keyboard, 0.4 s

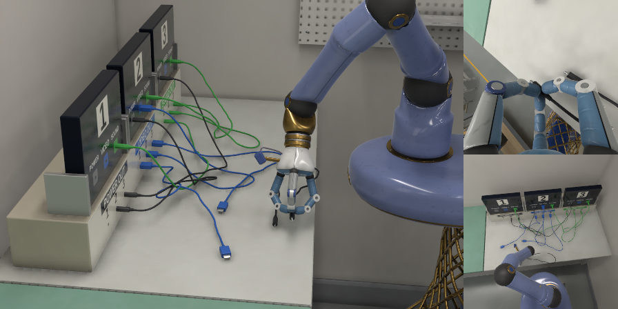R 139 797 1398, -9 84 -54, 14 54 83, 8, tips 0 -10 129, 12 4 131, -12 6 132. Base. Camera 1645, 0 42 91, 100 -1 0

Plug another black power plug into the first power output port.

> a58 r3 s9 k2 e14 x8 thumb 0 1 -1 index -3 0 -2 middle 3 -2 -3
